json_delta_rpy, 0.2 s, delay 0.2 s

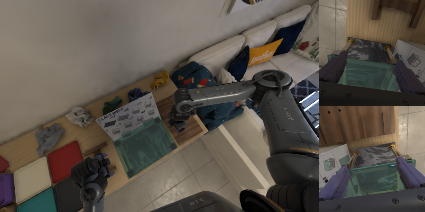R 353 -156 310, -1 2 -100, -97 -24 0, 94. L 252 262 308, 1 -2 -100, 97 23 0, 94. Base. Head -17 68. Camera 215 -17 1026, 36 -11 -92, -30 -96 0

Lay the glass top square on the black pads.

{"done": true}
